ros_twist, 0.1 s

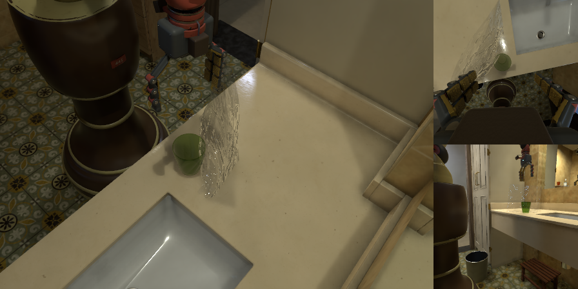R 660 -138 1066, 3 -8 -100, -15 -98 8, 132. Camera 1045 -508 1623, -37 46 -81, 75 66 3

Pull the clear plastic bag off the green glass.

twist: {linear: {x: 0.061, y: 0.077, z: 0.035}, angular: {x: -0.09, y: 0.06, z: -0.65}}
gripper: {position: 0.132}
